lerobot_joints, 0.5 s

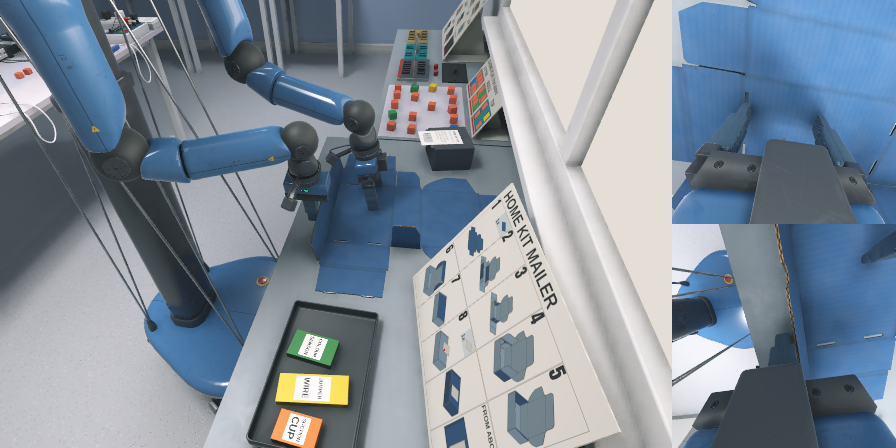R joints -24 -6 97 9 -87 -67, 367 -45 54, 0 17 -98, 100 2 0, 0. L joints -18 8 74 -4 -72 19, 500 96 17, 19 0 -98, 1 -100 0, 90. Torso joints 755. Base. Camera 584 -739 675, -17 72 -67, 98 19 -4
{"right_j1.pos": -24.5, "right_j2.pos": -5.8, "right_j3.pos": 96.7, "right_j4.pos": 9.2, "right_j5.pos": -87.0, "right_j6.pos": -66.9, "right_grip.pos": 0, "left_j1.pos": -17.5, "left_j2.pos": 8.3, "left_j3.pos": 73.8, "left_j4.pos": -3.6, "left_j5.pos": -71.8, "left_j6.pos": 19.1, "left_grip.pos": 95, "t1.pos": 755.3, "forward.pos": 0.0, "left.pos": 0.0, "turn_left.pos": 0.0}

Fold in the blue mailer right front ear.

{"right_j1.pos": -13.9, "right_j2.pos": -15.2, "right_j3.pos": 99.9, "right_j4.pos": 8.5, "right_j5.pos": -75.2, "right_j6.pos": -79.4, "right_grip.pos": 0, "left_j1.pos": -17.4, "left_j2.pos": 8.6, "left_j3.pos": 71.1, "left_j4.pos": -3.3, "left_j5.pos": -69.9, "left_j6.pos": 18.4, "left_grip.pos": 96, "t1.pos": 754.5, "forward.pos": 0.0, "left.pos": 0.2, "turn_left.pos": 0.0}
